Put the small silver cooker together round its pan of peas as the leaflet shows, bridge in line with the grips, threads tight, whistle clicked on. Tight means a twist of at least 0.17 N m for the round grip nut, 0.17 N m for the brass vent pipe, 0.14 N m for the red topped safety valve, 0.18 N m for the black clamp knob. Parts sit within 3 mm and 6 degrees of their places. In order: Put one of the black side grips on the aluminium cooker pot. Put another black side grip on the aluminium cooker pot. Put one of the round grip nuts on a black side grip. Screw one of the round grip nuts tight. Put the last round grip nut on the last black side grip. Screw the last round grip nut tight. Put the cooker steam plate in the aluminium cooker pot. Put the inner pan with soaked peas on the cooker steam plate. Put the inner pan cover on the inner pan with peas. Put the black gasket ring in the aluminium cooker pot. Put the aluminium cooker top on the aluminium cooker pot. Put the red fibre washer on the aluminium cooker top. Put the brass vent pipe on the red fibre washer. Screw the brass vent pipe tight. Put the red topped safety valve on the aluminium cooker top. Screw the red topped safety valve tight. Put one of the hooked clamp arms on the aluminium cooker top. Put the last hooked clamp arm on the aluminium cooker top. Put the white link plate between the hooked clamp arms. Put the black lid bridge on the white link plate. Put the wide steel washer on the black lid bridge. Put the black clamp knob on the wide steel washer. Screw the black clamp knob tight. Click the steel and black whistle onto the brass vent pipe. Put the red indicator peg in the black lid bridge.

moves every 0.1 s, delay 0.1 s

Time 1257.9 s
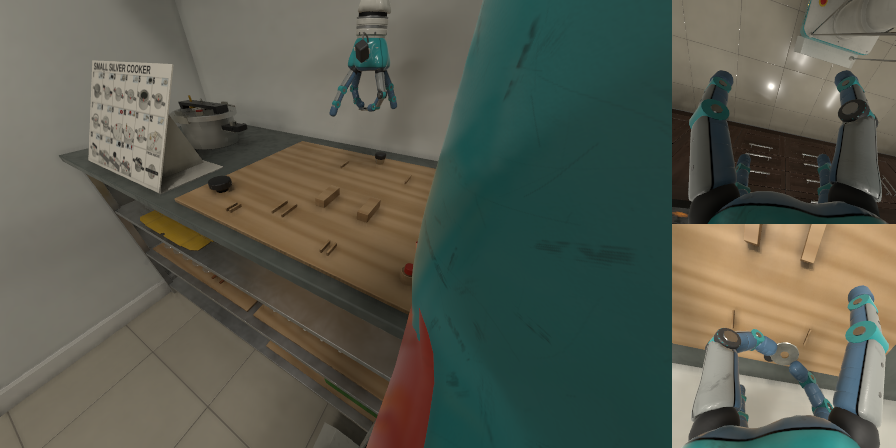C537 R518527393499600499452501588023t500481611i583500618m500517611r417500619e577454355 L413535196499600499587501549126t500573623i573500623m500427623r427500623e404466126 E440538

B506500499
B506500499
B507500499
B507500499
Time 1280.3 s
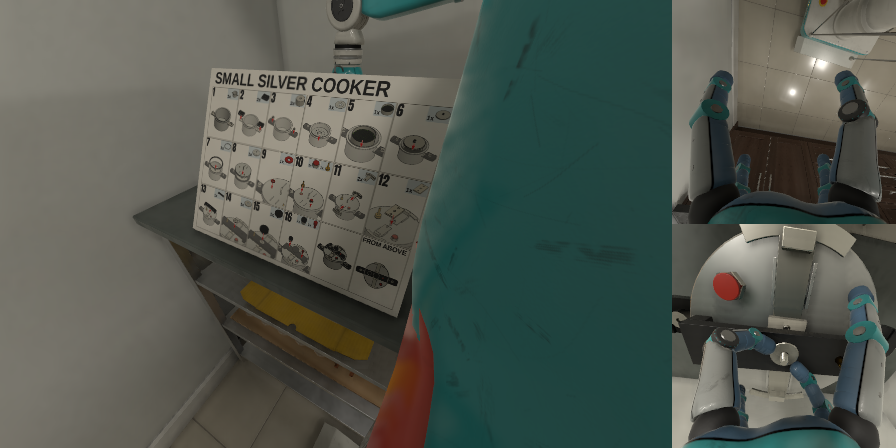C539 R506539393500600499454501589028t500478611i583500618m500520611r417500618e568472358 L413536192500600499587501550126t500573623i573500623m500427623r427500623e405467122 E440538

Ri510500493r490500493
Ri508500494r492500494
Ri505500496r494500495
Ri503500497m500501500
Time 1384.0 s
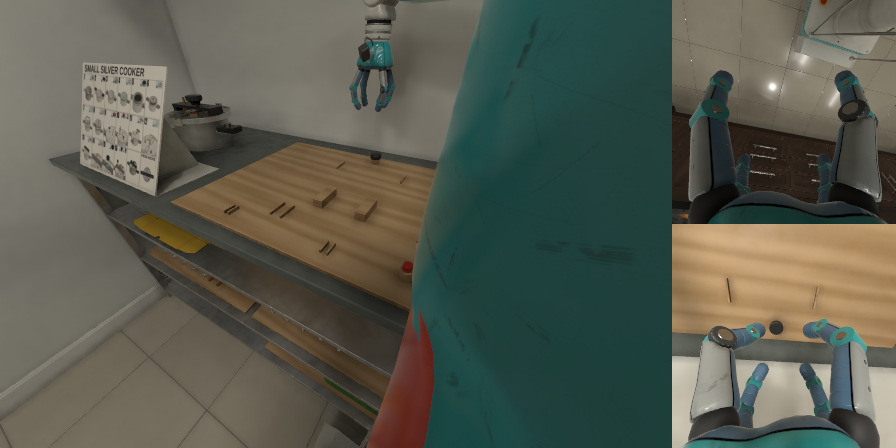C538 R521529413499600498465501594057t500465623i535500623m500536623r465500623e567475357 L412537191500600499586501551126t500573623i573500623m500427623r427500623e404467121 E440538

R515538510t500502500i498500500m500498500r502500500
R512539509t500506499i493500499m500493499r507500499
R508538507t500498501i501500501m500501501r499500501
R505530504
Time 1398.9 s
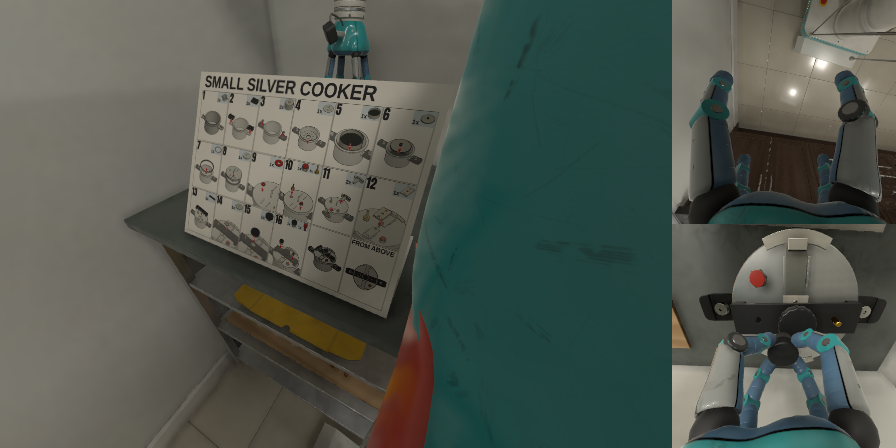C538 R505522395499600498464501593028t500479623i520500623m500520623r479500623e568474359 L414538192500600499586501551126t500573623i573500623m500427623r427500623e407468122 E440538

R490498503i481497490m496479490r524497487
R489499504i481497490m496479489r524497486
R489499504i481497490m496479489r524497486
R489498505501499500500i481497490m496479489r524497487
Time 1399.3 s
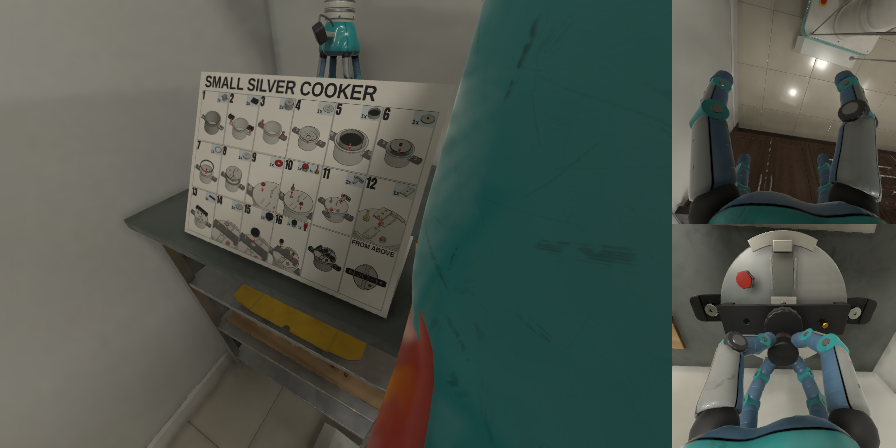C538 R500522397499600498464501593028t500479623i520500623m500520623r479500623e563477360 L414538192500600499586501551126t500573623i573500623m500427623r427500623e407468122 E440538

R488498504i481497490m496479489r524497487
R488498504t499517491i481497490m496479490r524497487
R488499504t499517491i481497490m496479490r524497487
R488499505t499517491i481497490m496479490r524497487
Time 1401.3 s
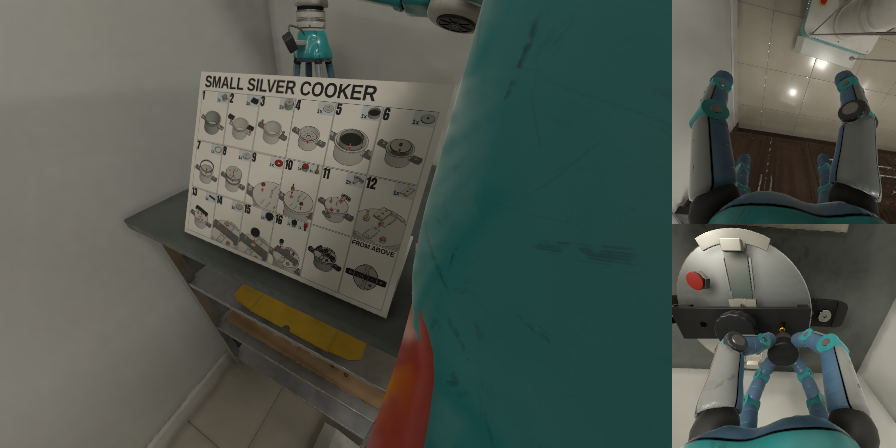C538 R486525402500600499463501593027t500479622i520500623m500520624r479500623e546482362 L414538192500600499586501551126t500573623i573500623m500427623r427500623e407468122 E440538

R500499498t499516492i481496490m496479490r524497487
R500500497i481496490m496479489r524497487
R499500496i481496490m496479489r524497487
R499500496i481496490m495479489r524497487
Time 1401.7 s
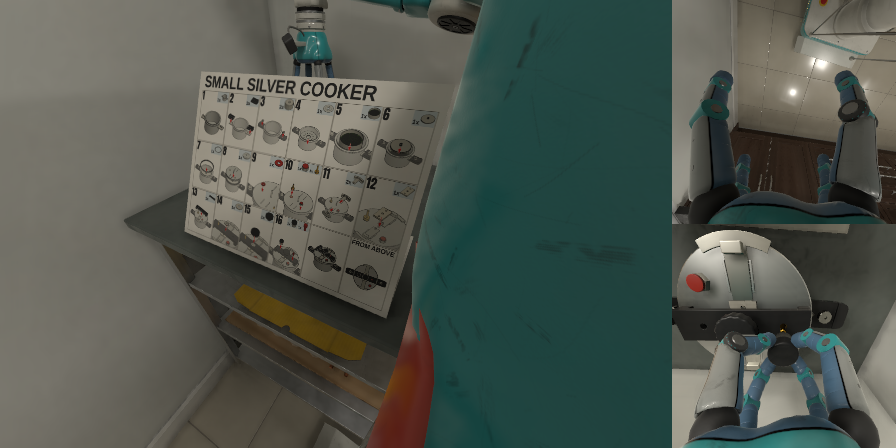C538 R486525401500600499463501593027t500479622i520500623m500520623r479500623e547483362 L414538192500600499586501551126t500573623i573500623m500427623r427500623e407468122 E440538

R500501496i481496490m495479489r524497487
Ri481496490m495479489r524497487
R500499499t499516492i481496491m495480490r524497488
R500499500t499516492i481496491m495480490r524497488
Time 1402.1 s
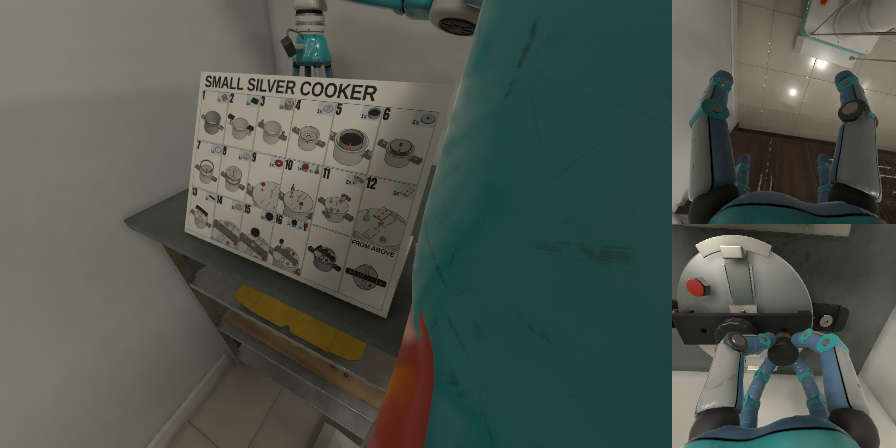C538 R486526400500600499463501593027t500479622i520500623m500520623r479500623e547483362 L414538192500600499586501551126t500573623i573500623m500427623r427500623e407468122 E440538

Rt499516492i481496491m495480490r524497487
Rt499516492i481496491m495480490r524497487
R501498499t499516492i481496491m495480490r524497487
Rt499516492i481496491m495480490r524497487
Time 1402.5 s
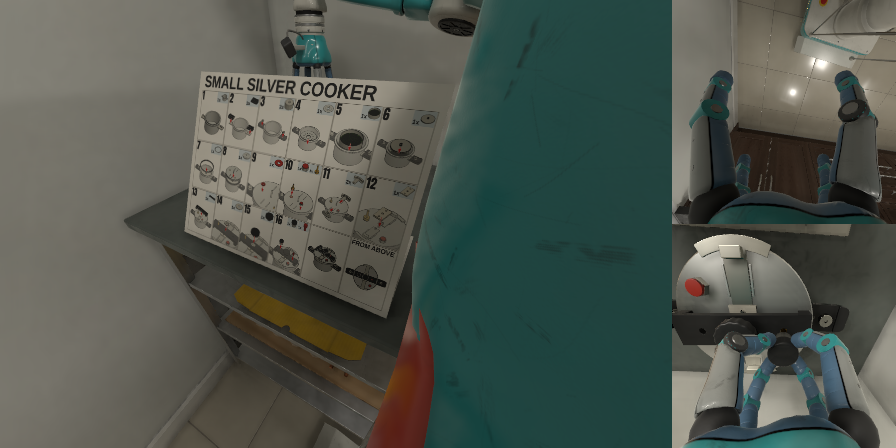C538 R486527400500600499463501593027t500479622i520500623m500520623r479500623e547483362 L414538192500600499586501551126t500573623i573500623m500427623r427500623e407468122 E440538

Rt499516492i481496491m495480490r524497487
Rt499516492i481496491m495480490r524497487
Rt499516492i481496491m495480490r524497487
Rt499516492i481496491m495480490r524497487
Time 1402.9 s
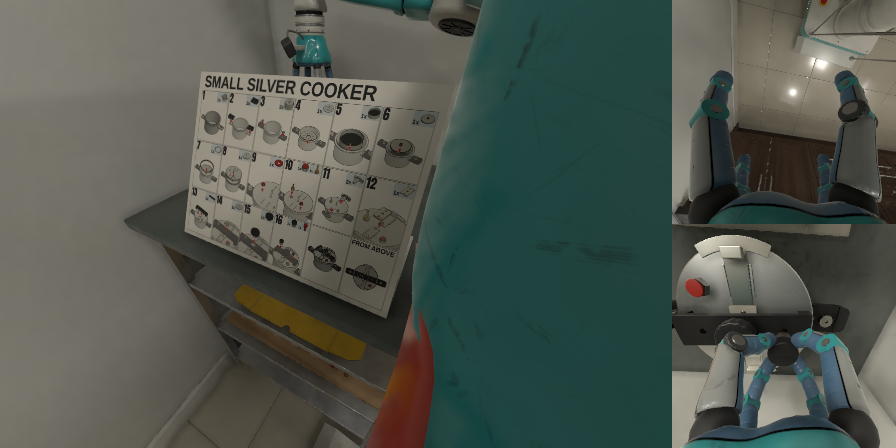C538 R486527400500600499463501593027t500479622i520500623m500520623r479500623e547483362 L414538192500600499586501551126t500573623i573500623m500427623r427500623e407468122 E440538

Rt499516492i481496491m495480490r524497487
R500498499t499516492i481496491m495480490r524497487
Rt499516492i481496491m495480490r524497487
R500499499t499516492i481496490m495480490r524496486
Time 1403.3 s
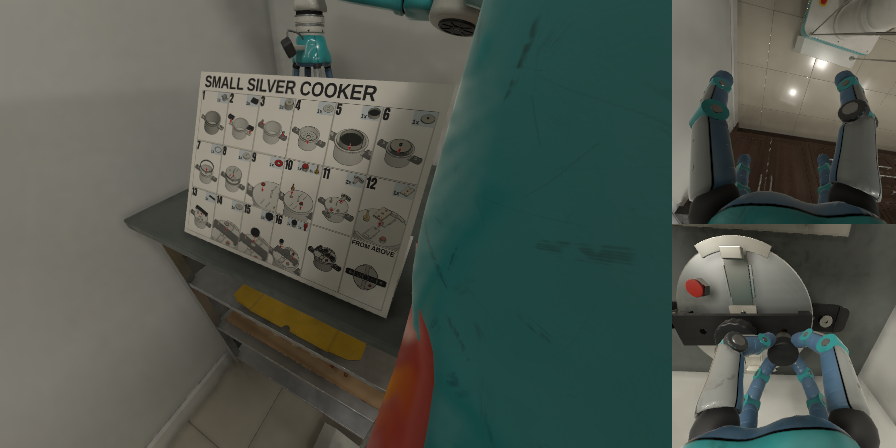C538 R486527400500600499463501593027t500479623i520500623m500520623r479500623e547483362 L414538192500600499586501551126t500573623i573500623m500427623r427500623e407468122 E440538

R500499499t499516492i481496490m495480490r524496486
Rt499516492i481496490m495480490r524496487
R501499499t499516492i481496490m495480490r523496488
R501500500t499516492i481496490m495480490r523496488
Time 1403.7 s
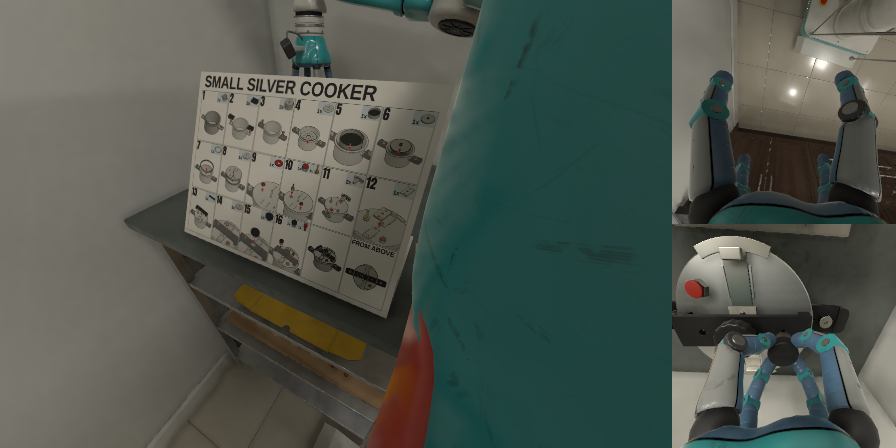C538 R486527400500600499463501593027t500479623i520500623m500520623r479500623e547484362 L414538192500600499586501551126t500573623i573500623m500427623r427500623e407468122 E440538

Rt499516492i482496490m495480490r523496488
Rt499516492i482496490m495480490r523496487
Rt499516492i482496490m495480490r523496487
R501499499t499516492i482496491m495480490r524496487
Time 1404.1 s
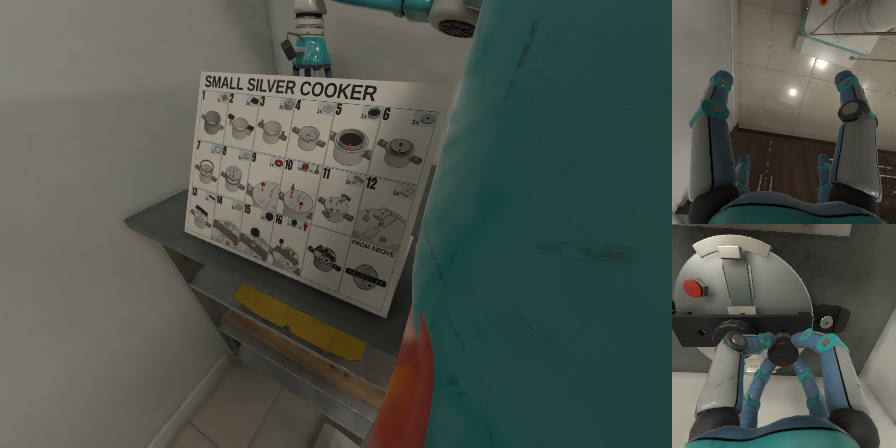C538 R486528400500600499463501593027t500479622i520500623m500520623r479500623e547484362 L414538192500600499586501551126t500573623i573500623m500427623r427500623e407468122 E440538

Rt499516492i482496491m495480490r524496487
R501499499t499516492i482496491m495480490r523496487
R500499500t499516492i482496491m495480490r523496488
R500499500t499516492i482496491m495480490r523496487
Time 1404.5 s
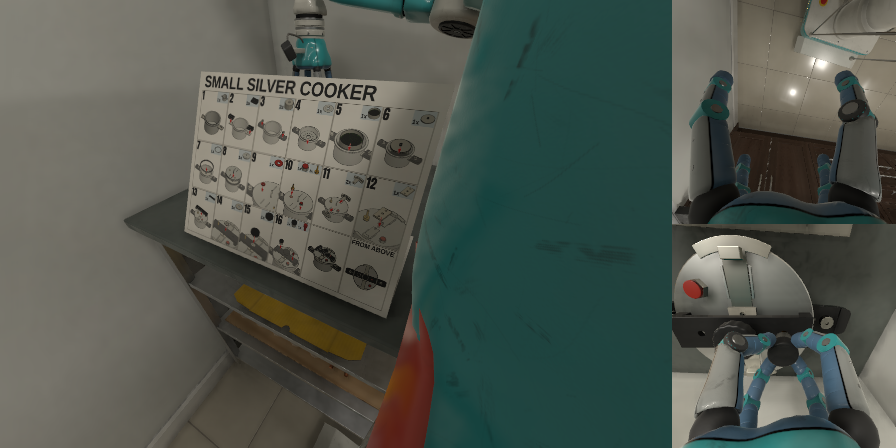C538 R486528400500600499463501593027t500479622i520500623m500520623r479500623e547484362 L414538192500600499586501551126t500573623i573500623m500427623r427500623e407468122 E440538

R500500500t499516492i482496491m495480490r524496487
R501500499t499516492i482496491m495480490r524496487
R502500499t499516492i482496491m495480490r523496487
Rt499516492i482496491m495480490r523496488
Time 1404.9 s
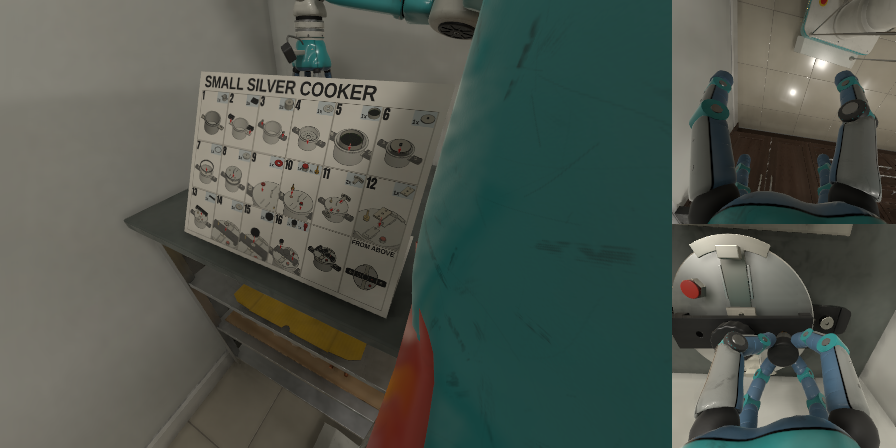C538 R486529400499600499463501593027t500479622i520500623m500520623r479500623e547484362 L414538192500600499586501551126t500573623i573500623m500427623r427500623e407468122 E440538

R501500499t499516492i482496491m495480490r523496488
Rt499516492i482496491m495480490r523496487
R501498500t499516492i482496491m495480490r523496488
R500498499t499516492i482496491m495480490r523496488
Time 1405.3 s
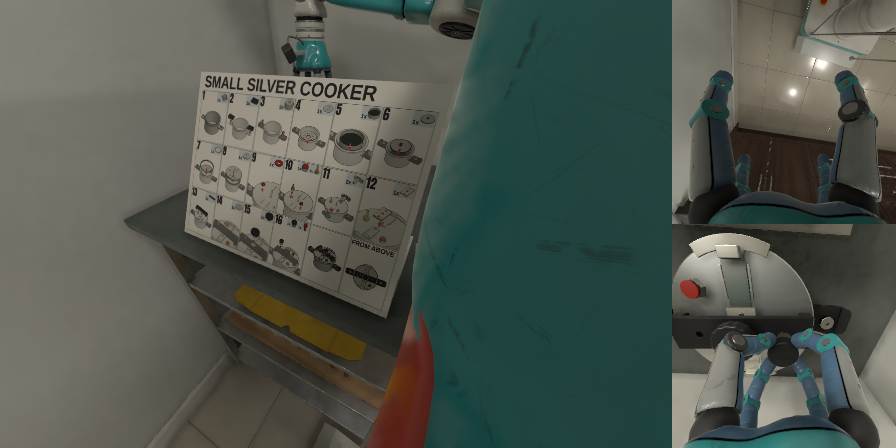C538 R486529400499600499463500593027t500479622i520500623m500520623r479500623e547484362 L414538192500600499586501551126t500573623i573500623m500427623r427500623e407469122 E440538

R500499499t499516492i482496491m495480490r524496487
Rt499516492i482496491m495480490r523496488
Rt499516492i482496491m495480490r523496488
Rt499516492i482496491m495480490r523496488
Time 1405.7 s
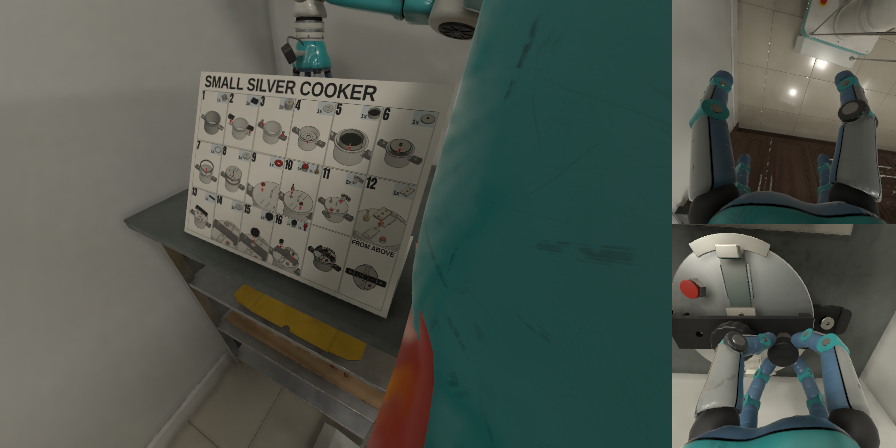C538 R486529400500600499463501593027t500479622i520500623m500520623r479500623e547484362 L414538192500600499586501551126t500573623i573500623m500427623r427500623e407468122 E440538

Rt499516492i482496491m495480490r523496488
Rt499516492i482496491m495480490r523496487
Rt499516492i482496491m495480490r523496488
Rt499516492i482496491m495480490r523496488
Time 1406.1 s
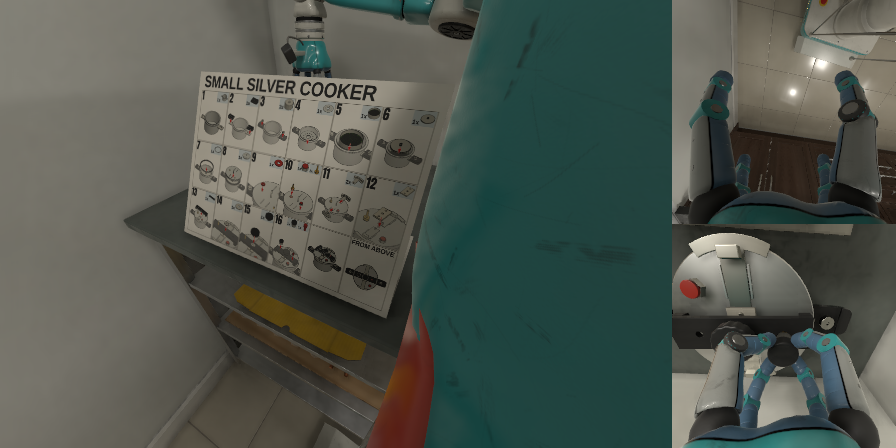C538 R486529400500600499463501593027t500479622i520500623m500520623r479500623e547484362 L414538192500600499586501551126t500573623i573500623m500427623r427500623e407468122 E440538

Rt499516492i482496491m495480490r523496488
Rt499516492i482496491m495480490r523496488
Rt499516492i482496491m494480490r523496488
Rt499516492i482496491m494480490r523496488
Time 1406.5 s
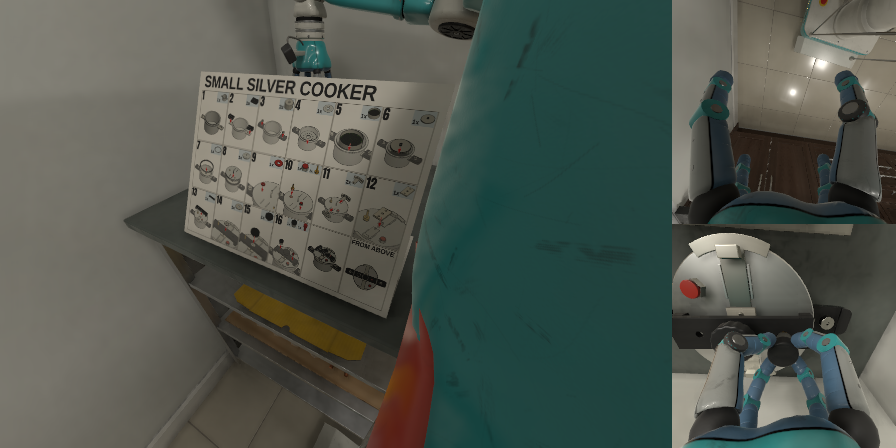C538 R486529400500600499463501593027t500479622i520500623m500520623r479500623e547484362 L414538192500600499586501551126t500573623i573500623m500427623r427500623e407468122 E440538

R501499499t499516492i482496491m494480490r523496488
Rt499516492i482496491m494480490r523496487
R501499500t499517491i482496491m494480490r523496487
Rt499517491i482496491m494480490r523496487
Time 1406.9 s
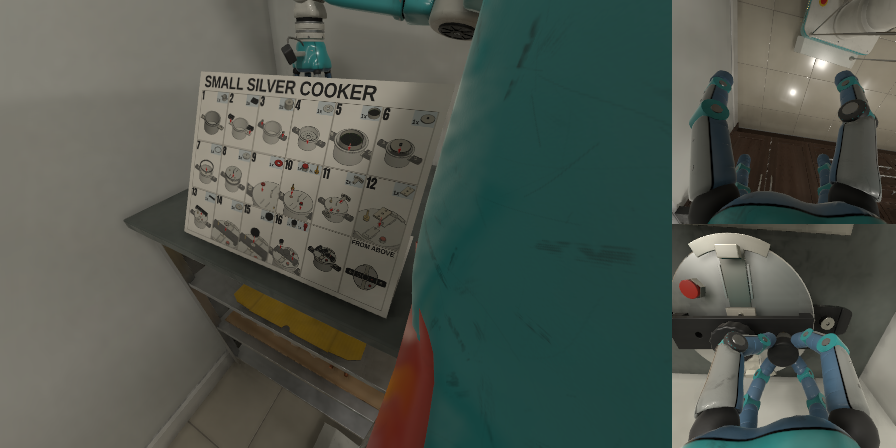C538 R486529400500600499463500593027t500479622i520500623m500520623r479500623e547484362 L414538192500600499586501551126t500573623i573500623m500427623r427500623e407468122 E440538

R500499499t499516492i483496491m494480490r524496487
R500499499t499516492i483496491m494480490r523496487
R500500500t499516492i483496491m494480490r523496487
Rt499516492i483496491m494480490r523496487
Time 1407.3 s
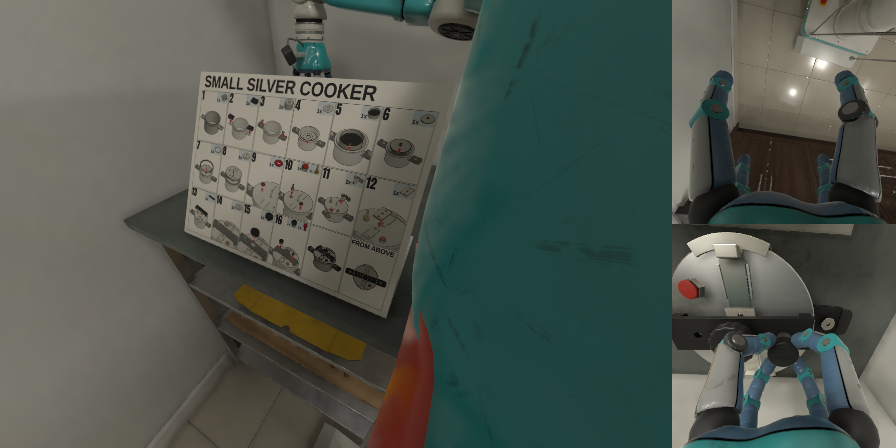C538 R486530400500600499463501593027t500479622i520500623m500520623r479500623e547485362 L414538192500600499586501551126t500573623i573500623m500427623r427500623e407468122 E440538

Rt499516492i483496491m494480490r524496487
R501498499t499516492i483496491m494480490r524496487
Rt499516492i483496491m494480490r523496487
R501499499t499516492i483496491m494480490r523496487
